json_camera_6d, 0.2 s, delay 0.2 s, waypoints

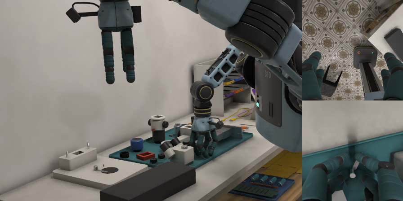R 188 183 1748, 6 98 21, -77 17 -61, 8, tips 19 -12 131, 19 12 131, -19 13 132, -19 -13 132. L -62 -57 956, 5 98 20, -11 -20 97, 112, tips 19 66 131, 19 -66 131, -19 -66 131, -19 66 131. Base. Camera 567, -5 -98 -20
{"right": {"position": [0.188, 0.183, 1.748], "rotation": [0.637, 0.123, -0.761, -0.769, 0.175, -0.615], "gripper": 0.008, "thumb": [0.019, -0.012, 0.131], "index": [0.019, 0.012, 0.131], "middle": [-0.019, 0.013, 0.132], "ring": [-0.019, -0.013, 0.132]}, "left": {"position": [-0.062, -0.057, 0.956], "rotation": [-0.993, 0.072, -0.093, -0.106, -0.198, 0.974], "gripper": 0.112, "thumb": [0.019, 0.066, 0.131], "index": [0.019, -0.066, 0.131], "middle": [-0.019, -0.066, 0.131], "ring": [-0.019, 0.066, 0.131]}, "base": [0.000, 0.000, 0.000]}

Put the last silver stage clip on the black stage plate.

{"right": {"position": [0.186, 0.156, 1.742], "rotation": [0.630, 0.126, -0.766, -0.775, 0.165, -0.610], "gripper": 0.008, "thumb": [0.019, -0.012, 0.131], "index": [0.019, 0.012, 0.131], "middle": [-0.019, 0.012, 0.132], "ring": [-0.019, -0.011, 0.132]}, "left": {"position": [-0.062, -0.058, 0.956], "rotation": [-0.993, 0.071, -0.094, -0.106, -0.199, 0.974], "gripper": 0.112, "thumb": [0.019, 0.066, 0.131], "index": [0.019, -0.066, 0.131], "middle": [-0.019, -0.066, 0.131], "ring": [-0.019, 0.066, 0.131]}, "base": [0.000, 0.000, 0.000]}
